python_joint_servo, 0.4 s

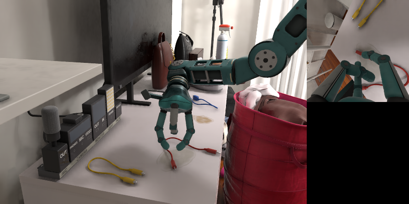R joints 50 25 56 71 -110 75, 443 -161 55, 26 51 -82, -37 -73 -57, 29, tips 0 30 107, 17 10 153, -17 10 152. Torso joints 715. Base. Camera 688 457 405, -28 -90 -33, -96 30 0
arm.servo_j([0.873, 0.440, 0.986, 1.232, -1.916, 1.312])
arm.gripper.move(0.029)
arm.move_thumb(0.000, 0.030, 0.107)
arm.move_index(0.017, 0.010, 0.153)
arm.move_middle(-0.017, 0.010, 0.152)
torso.move(0.715)
base.move(0.000, 0.000, 0.000)

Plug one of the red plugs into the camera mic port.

arm.servo_j([0.873, 0.437, 1.005, 1.237, -1.920, 1.328])
arm.move_thumb(0.000, 0.030, 0.106)
arm.move_index(0.018, 0.010, 0.153)
arm.move_middle(-0.017, 0.009, 0.152)
torso.move(0.705)
